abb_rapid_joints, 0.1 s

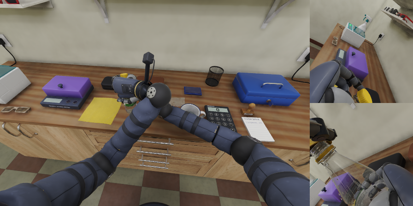R joints 53 9 -75 77 -142 3 -84, 562 219 939, -16 98 -15, 98 17 9, 12, tips 18 22 122, 21 53 122, 5 44 123, -12 51 119, -27 64 109. L joints 34 -2 -37 111 -65 -114 123, 562 182 1055, 90 27 -34, 28 -96 0, 14, tips 15 -26 124, 15 -65 125, 6 -45 63, -10 -43 56, -22 -41 51. Torso joints 655. Camera 130 9 1367, 69 7 -72, 11 -99 0
T_ROB_R: MoveAbsJ [53.5,9.3,-75.0,76.8,-142.2,2.7,-83.8], vmax, fine, tool0;
T_ROB_R: g_MoveTo 11.6;
T_ROB_R: Set_thumb [18.2,22.2,121.7];
T_ROB_R: Set_index [20.9,53.4,121.9];
T_ROB_R: Set_middle [4.7,44.2,123.2];
T_ROB_R: Set_ring [-11.6,51.4,119.4];
T_ROB_R: Set_little [-27.3,64.3,108.8];
T_ROB_L: MoveAbsJ [34.3,-1.6,-36.9,111.0,-64.7,-113.8,122.9], vmax, fine, tool0;
T_ROB_L: g_MoveTo 14.1;
T_ROB_L: Set_thumb [15.1,-25.9,124.1];
T_ROB_L: Set_index [14.9,-65.1,125.2];
T_ROB_L: Set_middle [6.5,-44.9,62.8];
T_ROB_L: Set_ring [-9.9,-42.9,55.8];
T_ROB_L: Set_little [-21.8,-41.3,51.0];
Set_torso [655.2];

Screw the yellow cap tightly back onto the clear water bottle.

T_ROB_R: MoveAbsJ [53.5,9.3,-75.0,76.9,-142.0,3.0,-83.6], vmax, fine, tool0;
T_ROB_R: g_MoveTo 0.5;
T_ROB_R: Set_thumb [21.9,62.1,106.7];
T_ROB_R: Set_index [19.6,35.6,114.4];
T_ROB_R: Set_middle [5.2,34.2,118.2];
T_ROB_R: Set_ring [-11.4,50.6,119.2];
T_ROB_R: Set_little [-27.1,62.2,108.7];
T_ROB_L: MoveAbsJ [33.5,-1.2,-37.3,111.1,-65.2,-113.0,124.7], vmax, fine, tool0;
T_ROB_L: g_MoveTo 0.2;
T_ROB_L: Set_thumb [16.3,-47.3,117.4];
T_ROB_L: Set_index [18.0,-44.7,118.1];
T_ROB_L: Set_middle [6.4,-44.4,63.1];
T_ROB_L: Set_ring [-10.0,-42.3,56.0];
T_ROB_L: Set_little [-21.4,-41.3,51.0];
